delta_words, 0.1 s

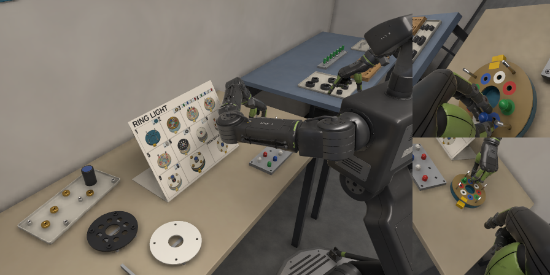R 555 575 1177, -1 100 -1, -98 -1 22, 72, tips 15 -12 123, 15 105 124, 7 44 75, -10 40 66, -21 39 60. L 207 723 1194, 0 100 4, -92 2 -38, 8, tips 15 -34 125, 24 -57 125, 6 -58 126, -10 -43 56, -22 -42 51. Base. Camera 1614, -1 55 83, 100 2 0

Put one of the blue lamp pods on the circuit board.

R right 0 tipaway 0 open 1t501500500i500500501m500500500r500500500l500500500 L down 1 close 8t500491498i499505498m500505498r500500500l501501501 B500500500
